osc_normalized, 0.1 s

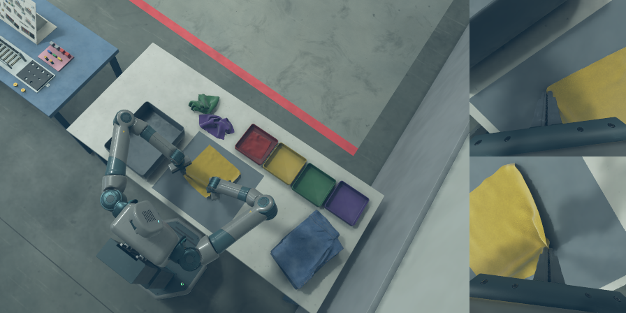R 462 -79 828, 0 8 -100, -72 -70 -5, 2. L 465 150 826, 0 -8 -100, 90 -43 3, 2. Base. Camera 41 -405 2976, 31 16 -94, 57 -82 5

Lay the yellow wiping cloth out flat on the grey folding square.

[-0.009, 0.003, -0.013, -0.004, 0.000, -0.003, 0.94, -0.008, 0.002, -0.014, 0.003, 0.006, 0.000, 0.97, 0.000, 0.000, 0.000]
